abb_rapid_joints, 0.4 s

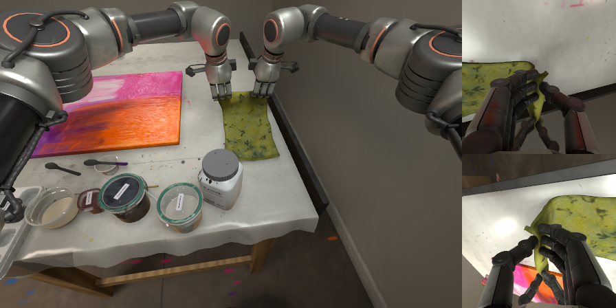R joints 100 14 -108 48 -75 66 26, 768 -84 124, 31 14 -94, -94 -10 -33, 2, tips 0 -10 145, 23 8 145, 0 10 147, -23 6 146. L joints 103 7 -113 48 -76 66 44, 756 40 125, 33 -6 -94, 94 10 32, 2, tips 0 9 144, 23 -10 146, 0 -11 147, -23 -6 146. Torso joints 649. Base. Camera 128 1 517, 66 1 -75, 1 -100 0
T_ROB_R: MoveAbsJ [100.2,13.8,-107.9,48.2,-75.1,65.6,25.9], vmax, fine, tool0;
T_ROB_R: g_MoveTo 2.3;
T_ROB_R: Set_thumb [0.0,-9.7,144.7];
T_ROB_R: Set_index [23.0,7.9,145.3];
T_ROB_R: Set_middle [0.0,10.3,147.0];
T_ROB_R: Set_ring [-23.0,6.0,145.7];
T_ROB_L: MoveAbsJ [102.8,7.3,-112.5,47.8,-75.7,66.1,44.1], vmax, fine, tool0;
T_ROB_L: g_MoveTo 1.6;
T_ROB_L: Set_thumb [0.0,8.8,144.4];
T_ROB_L: Set_index [23.0,-10.2,145.9];
T_ROB_L: Set_middle [0.0,-10.6,146.7];
T_ROB_L: Set_ring [-23.0,-5.9,145.9];
Set_torso [649.5];
Set_base [0.0,0.0,0.0];

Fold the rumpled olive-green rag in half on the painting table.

T_ROB_R: MoveAbsJ [98.1,12.7,-109.9,46.4,-79.1,54.5,26.6], vmax, fine, tool0;
T_ROB_R: g_MoveTo 0.0;
T_ROB_R: Set_thumb [0.0,-6.4,143.1];
T_ROB_R: Set_index [23.0,8.0,145.4];
T_ROB_R: Set_middle [0.0,6.1,145.3];
T_ROB_R: Set_ring [-23.0,6.5,145.5];
T_ROB_L: MoveAbsJ [101.9,5.9,-117.5,46.8,-80.0,55.6,46.6], vmax, fine, tool0;
T_ROB_L: g_MoveTo 0.0;
T_ROB_L: Set_thumb [0.0,5.8,143.1];
T_ROB_L: Set_index [23.0,-9.9,145.2];
T_ROB_L: Set_middle [0.0,-6.7,145.3];
T_ROB_L: Set_ring [-23.0,-5.7,145.9];
Set_base [0.0,0.2,0.0];
